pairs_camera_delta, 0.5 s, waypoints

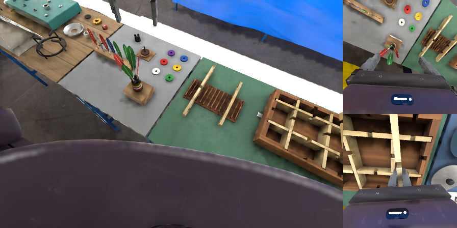R 684 97 558, 0 42 91, 93 34 -16, 12. L -111 -303 468, 0 43 90, 99 15 -7, 110. Base. Camera 659, 0 -42 -91

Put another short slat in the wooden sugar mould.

R: position x=+27 y=+21 z=+12 rotation rx=-0.1 ry=+4.2 rz=+8.0 grip=-12 | L: position x=+0 y=+0 z=+0 | base forward=+0 left=+0 turn_left=+0.0
